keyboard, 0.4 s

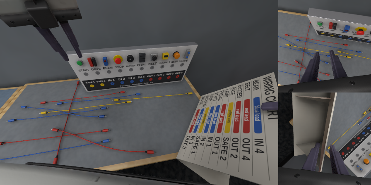R 397 260 149, -29 85 44, -71 -50 50, 30. L -217 163 302, -18 92 34, 88 0 47, 30. Base. Head 6 50. Camera 508, 0 76 65, 100 0 0

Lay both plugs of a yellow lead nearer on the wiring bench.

R> d4 r49 s9 k5 q13 l1
